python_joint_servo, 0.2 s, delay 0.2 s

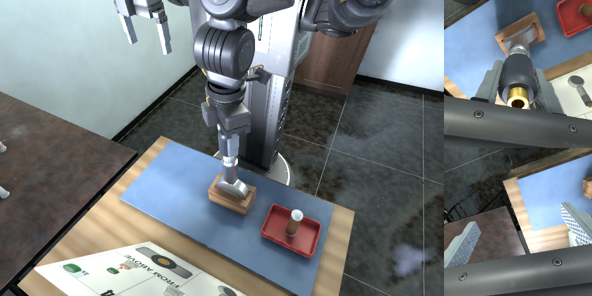R joints 128 20 -84 124 -84 40 -162, 370 -113 356, 0 0 -100, 0 100 0, 110. L joints 126 24 -117 117 -66 24 145, 466 180 240, 0 0 -100, 57 82 0, 40. Torso joints 691. Camera 761 380 623, -54 -40 -74, -55 83 -4
right.servo_j([2.234, 0.349, -1.470, 2.167, -1.458, 0.696, -2.821])
right.gripper.move(0.110)
left.servo_j([2.196, 0.427, -2.038, 2.038, -1.151, 0.425, 2.526])
left.gripper.move(0.040)
torso.move(0.691)

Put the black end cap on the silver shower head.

right.servo_j([2.234, 0.350, -1.469, 2.169, -1.458, 0.696, -2.819])
left.servo_j([2.139, 0.426, -2.051, 2.049, -1.136, 0.358, 2.535])
left.gripper.move(0.030)
